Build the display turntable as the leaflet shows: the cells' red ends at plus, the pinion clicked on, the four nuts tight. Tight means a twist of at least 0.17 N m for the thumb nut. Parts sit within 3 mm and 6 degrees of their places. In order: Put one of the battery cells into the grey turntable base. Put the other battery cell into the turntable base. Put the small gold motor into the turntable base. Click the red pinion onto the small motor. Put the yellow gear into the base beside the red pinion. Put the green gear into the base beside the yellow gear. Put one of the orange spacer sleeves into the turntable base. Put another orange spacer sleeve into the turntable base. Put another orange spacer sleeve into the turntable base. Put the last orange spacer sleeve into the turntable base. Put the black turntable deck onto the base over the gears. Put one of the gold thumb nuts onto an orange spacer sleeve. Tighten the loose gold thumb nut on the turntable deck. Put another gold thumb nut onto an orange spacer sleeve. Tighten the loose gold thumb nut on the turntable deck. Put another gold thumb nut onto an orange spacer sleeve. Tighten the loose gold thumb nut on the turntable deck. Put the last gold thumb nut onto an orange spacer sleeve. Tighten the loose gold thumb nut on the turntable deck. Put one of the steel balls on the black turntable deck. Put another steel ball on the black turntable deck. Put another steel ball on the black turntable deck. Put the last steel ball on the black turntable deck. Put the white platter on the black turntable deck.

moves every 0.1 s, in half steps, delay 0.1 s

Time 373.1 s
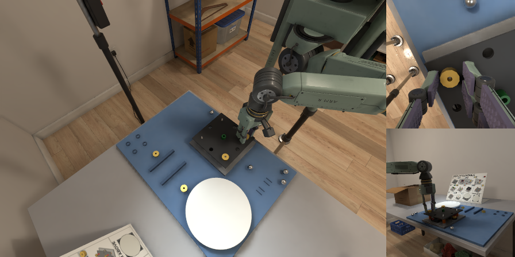C558 R547643330500600500417500444031e636578314

R502500501500434500500
R500500500500472500500
hold
hold
R500500500500506500484
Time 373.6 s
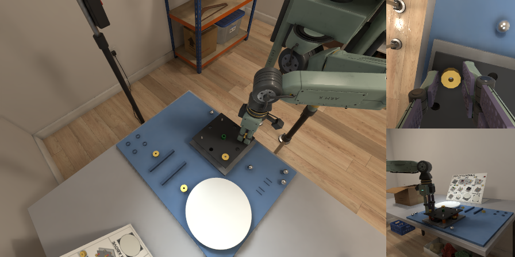C558 R547643330500600500446500416031e636575315

R501500498500518500500
R500500500500554500500
R500500500500592500500
R500500500500610500500
R500500500500614500500e496556479
